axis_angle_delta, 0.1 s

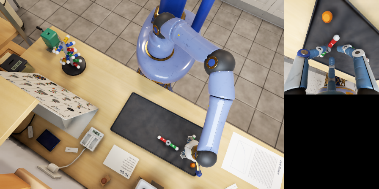R 512 280 58, -22 3 -97, -16 -99 0, 33, tips 0 -25 147, 21 12 147, -21 12 146. Base. Camera 677 28 961, -38 -5 -92, -28 96 6

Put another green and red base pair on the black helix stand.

position: 0.1 -0.1 -0.1; rotation: 0.19 -0.22 -0.96 0.3; gripper: 3.3; thumb: 0.0 0.1 -0.1; index: -0.1 0.0 0.0; middle: 0.0 0.0 0.0
base: 0.0 0.0 0.0
